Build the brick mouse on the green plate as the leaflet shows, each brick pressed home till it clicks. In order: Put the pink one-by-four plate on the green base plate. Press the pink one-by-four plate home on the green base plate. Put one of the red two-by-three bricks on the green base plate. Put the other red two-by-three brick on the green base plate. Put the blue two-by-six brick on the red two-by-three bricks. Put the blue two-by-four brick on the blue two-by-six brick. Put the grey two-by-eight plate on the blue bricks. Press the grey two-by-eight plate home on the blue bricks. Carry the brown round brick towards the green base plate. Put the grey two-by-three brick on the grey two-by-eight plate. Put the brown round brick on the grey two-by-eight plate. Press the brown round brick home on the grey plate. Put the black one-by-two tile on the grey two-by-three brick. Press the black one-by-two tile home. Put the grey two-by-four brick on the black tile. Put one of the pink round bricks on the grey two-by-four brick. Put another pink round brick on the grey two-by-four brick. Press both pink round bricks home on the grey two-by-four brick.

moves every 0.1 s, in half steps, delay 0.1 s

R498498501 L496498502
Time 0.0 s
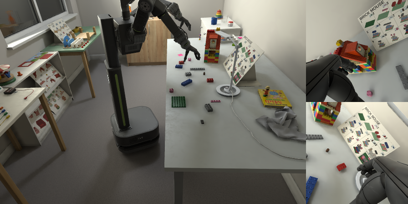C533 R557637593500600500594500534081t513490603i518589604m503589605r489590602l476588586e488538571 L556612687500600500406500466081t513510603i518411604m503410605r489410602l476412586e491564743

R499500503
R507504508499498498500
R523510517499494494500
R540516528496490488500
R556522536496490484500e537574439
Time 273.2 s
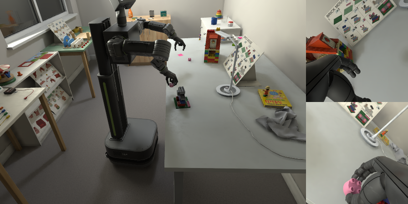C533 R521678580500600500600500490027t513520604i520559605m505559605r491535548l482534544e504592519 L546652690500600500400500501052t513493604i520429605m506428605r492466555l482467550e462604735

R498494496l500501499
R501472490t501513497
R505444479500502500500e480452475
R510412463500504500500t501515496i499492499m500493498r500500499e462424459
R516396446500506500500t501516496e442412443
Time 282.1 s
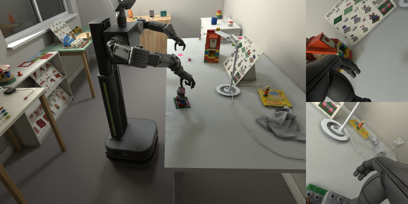C533 R543662541500600500598500481049t513509605i520570605m506570605r492534556l482533550e476589490 L546652690500600500400500501052t513493604i520429605m506428605r492466555l482467550e462604735

R497464499 L513508520500508500500
R496460493 L529520541500516500500t500501500
R491468471e469484485 L548534563500524500500
R482480442e447492474 L560544577500530500500
R473488408500502500500 L568548588500534500500
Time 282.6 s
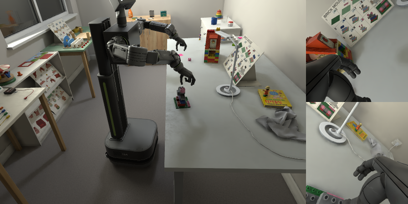C533 R543655538501600500598499481049t513509605i520570605m506570605r492534556l482533550e470586487 L552657698499600500401499512049t513491605i520430605m506430605r492466555l482467550e464603735

R467490384 L571550594499538498500
R463490368500502500500e383532461 L574550599501538497500
R463488363501504502500 L576550598501536497500
R464488370 L573546593503532496500
R468490381 L565538583503530496500
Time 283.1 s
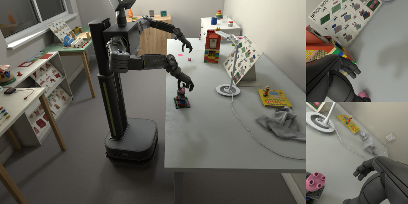C533 R536653514500600500598500479049t513509605i520570605m506570605r492534556l482533550e450591480 L567668716498600499407498537049t513491605i520430605m506430605r492466555l482467550e477600733

R473494403 L554530566503524496500
R479494427500502500500 L540524549500520496500
R486496457 L524516528
hold
L502500504
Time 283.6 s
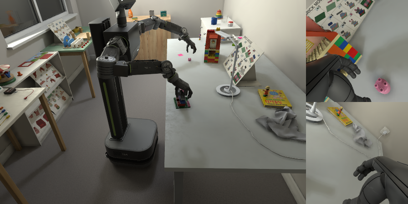C533 R531651494500600501598500478049t513509605i520570605m506570605r492534556l482533550e436595478 L578675730500600499415500553049t513491605i520430605m506430605r492466555l482467550e495602725

hold
hold
hold
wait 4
R500500500 L490520485e495512503
L483540473e487518505
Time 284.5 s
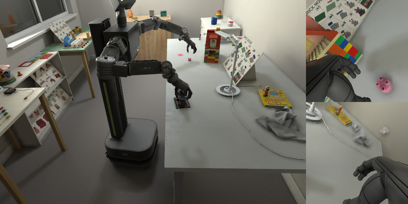C533 R531651494500600500598500478049t513509605i520570605m506570605r492534556l482533550e436595478 L578675731500600500415500553049t513491605i520430605m506430605r492466555l482467550e495602725

L477552467502498499500
L481550469
L486544478
L491538487
L494528494
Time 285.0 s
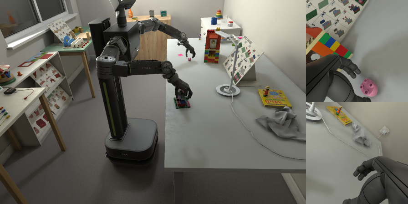C533 R531651494500600500598500478049t513509605i520570605m506570605r492534556l482533550e437595478 L575686725500600500415500552049t513491605i520430605m506430605r492466555l482467550e493606725

L499518498
L500508500
L498504501
hold
hold
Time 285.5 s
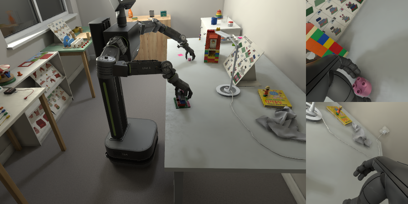C533 R531651494500600500598500478049t513509605i520570605m506570605r492534556l482533550e437595478 L575689724500600500415500553049t513491605i520430605m506430605r492466555l482467550e494607725

hold
Lt500495500i500506500m500506500
Lt500489500i500512500m500511500
L499496498t500497500i500502500m500502500
Lt501487498i499505499m499505498r500500499l500500499
Lt500497500i500504500m500504500r500500501l500500501
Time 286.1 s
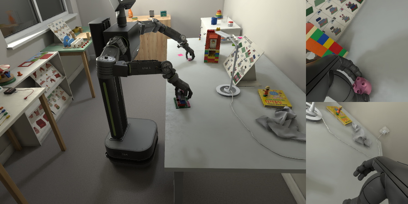C533 R531651494500600500598500478049t513509605i520570605m506570605r492534556l482533550e437595478 L575689724500600500415500553035t513485605i520437605m506437605r492466555l482467550e494607725

Lt500497500i500504500r500500501
Lt500499500i500499500m500500501
Lt501486496i499503499m500504498r500500498l500500498
Lt502476492i499510498m499509496
Lt502474491i499513497m499512495r500500497l501500498
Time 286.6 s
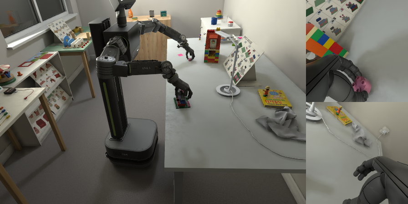C533 R531651494500600500598500478049t513509605i520570605m506570605r492534556l482533550e437595478 L575689724500600500415500553025t513478603i520440605m505440605r492466555l482467549e494607725

Li498515496m500514495l501500498
L497500499r500500498
Lt502478492i498513497m500512496r500500498l500500498
Lt502481494i499510498m500510497r500500498l500500498
L498494501t502484495i499508498m500508497r500500498
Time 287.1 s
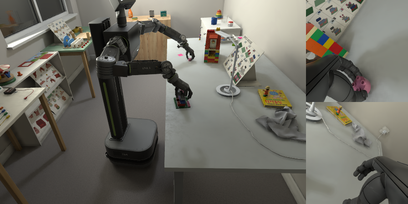C533 R531651494500600500598500478049t513509605i520570605m506570605r492534556l482533550e437595478 L575689724500600500415500553025t513478604i520441605m505441605r492467552l482467546e494607725

L498486501t501487497i499507499m500507498r500500498l500499498
L498474501t501489497i499506499m500506498r500500498
L497464499t501490498i499505499r500499498l500499498
L499452498t501491498m500505499
L499444498t501490498r500499499l500499499
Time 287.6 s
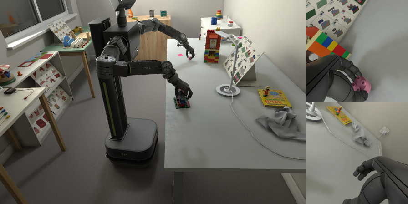C533 R531651494500600500598500478049t513509605i520570605m506570605r492534556l482533550e437595478 L575685724500600500415500552026t513479604i520440605m505440605r492466549l482466544e493605726

L498450501t501489497r500499499
L498468501t501488497
hold
Lt501488497i499506499m500506498r499499499
Lt501487497
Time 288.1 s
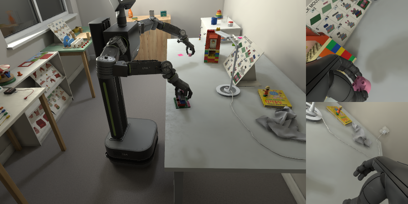C533 R531651494500600500598500478049t513509605i520570605m506570605r492534556l482533550e437595478 L575677724500600500415500552026t513479604i520440605m505440605r492465547l482465543e490602728

hold
L495496482
L488490452500498500500
L479484416500496500500
L471478384500494500500t501489497r500499500
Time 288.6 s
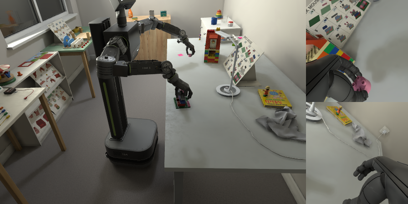C533 R531651494500600500598500478049t513509605i520570605m506570605r492534556l482533550e437595478 L573676717500600501414500551026t513478604i520440605m505440605r491464547l482465543e487601729

L466474361498494501500
L462472350498494501500i500505499
L463472347497494499500
L462472345497494499500
L462474345497494499500i499506499
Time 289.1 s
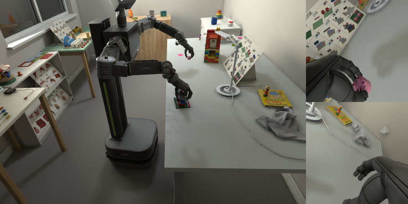C533 R531651494500600500598500478049t513509605i520570605m506570605r492534556l482533550e437595478 L567671689500600501412500548026t513479604i520440605m505440605r491464547l482465543e484600730

L462474345498492501500
L464474345498492501500e567494468
L463474347497492499500e578492455
L463472347497494499500
L463472347497494499500
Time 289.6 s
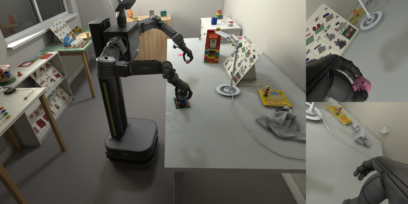C533 R531651494500600500598500478049t513509605i520570605m506570605r492534556l482533550e437595478 L559666654500600500410500543026t513479604i520440605m505440605r491464547l482465543e495599725

L465472346498494501500
L465472346498494501500
L465474346498494501500e600498382
L463476347497494499500e592494368
L463476347497494499500e584480352
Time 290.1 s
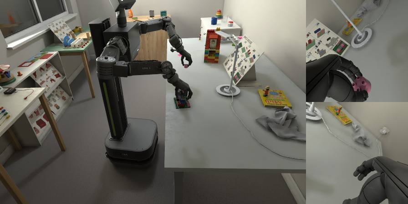C533 R531651494500600500597500478049t513509605i520570605m506570605r492534556l482533550e437595478 L551660620499600499408500539026t513479604i520440605m505440605r491464547l482465543e517599706

L462474345497494499500e571450332
L462472345499494498500e553420317
L461474348500494500500e529402309
L462474350500492500500e507418315
R496498502 L463478352499492498500e491456328
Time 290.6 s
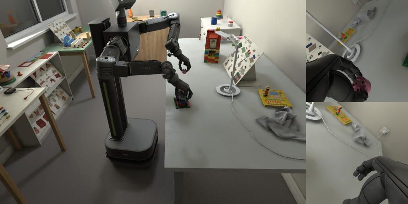C533 R531651493500600500597500478049t513509605i520570605m506570605r492534556l482533550e436595478 L543654582499600499406500533026t513479604i520440605m505440605r491464547l482465543e532583661

L463482356497494499500e483490346
L464486362497496499500t501490498i499505499e479524368
L470496382497496499500e481552394
L477510410e484568420
L485514442497498499500e490562453
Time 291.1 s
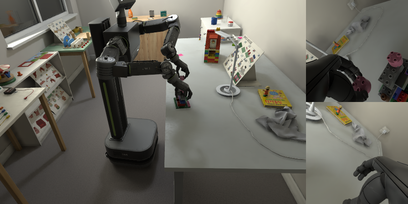C533 R531651493500600500597500478049t513509605i520570605m506570605r492534556l482533550e436595478 L537652555500600499404500529026t513479604i520440605m505441605r491464547l482465543e528585636

L492514473e496550475
L496508493t501491498i499504499m499505498e500532491
hold
hold
L499500503t500489498i500505499
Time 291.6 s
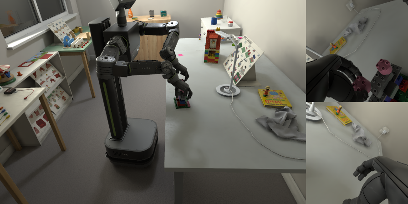C533 R531651494500600500598500478049t513509605i520570605m506570605r492534556l482533550e436595478 L535655549500600498404501528026t514479604i520440605m504441605r491464547l482465543e527594630

L499500503500500500500t500488497i500506499
Lm501506499
L497500504500502500500m501505499
L496502505498506501500t501490497i499505499e504516507
L497508506496508502500t501491498e506526515
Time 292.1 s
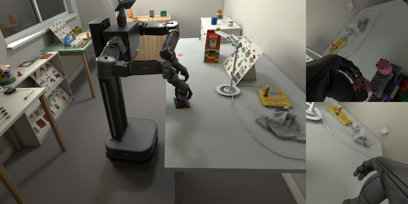C533 R531651493500600500598500478049t513509605i520570605m506570605r492534556l482533550e436595478 L535655549500600498404501530025t513478604i520440605m505440605r491464547l482465543e528595631

L498514505496508500500t500492498i499504499m500505498e506532515
L500518504e503528510
L499520503t500491498
L496518502t501489497i499505499
L496516502500500500500t501487497m500506498
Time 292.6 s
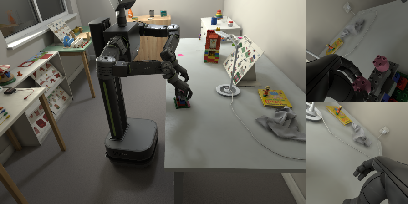C533 R531651494500600500598500478049t513509605i520570605m506570605r492534556l482533550e436595478 L535659550500600496406501533026t513479604i520441605m505441605r491464547l482465543e528599633

L499512503i499506499
L499510503e498518496
L499508503e499520503
hold
Lt501489497
